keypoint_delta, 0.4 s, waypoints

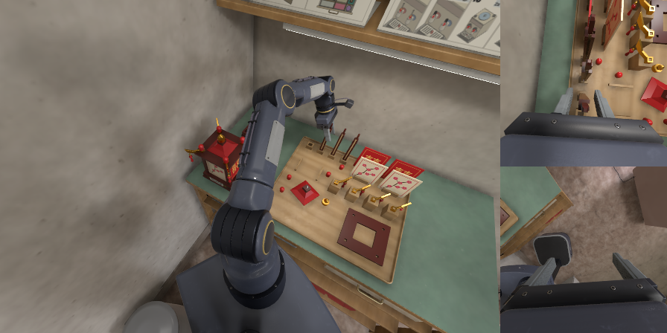R 544 376 -308, 0 100 0, 47 0 -88, 110. L 342 667 632, 36 91 -22, -52 0 -86, 40. Base. Head 62 55. Camera 793, 0 82 57, 100 0 0

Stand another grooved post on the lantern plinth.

R500500500 L500500500521500534479500466 B500500500
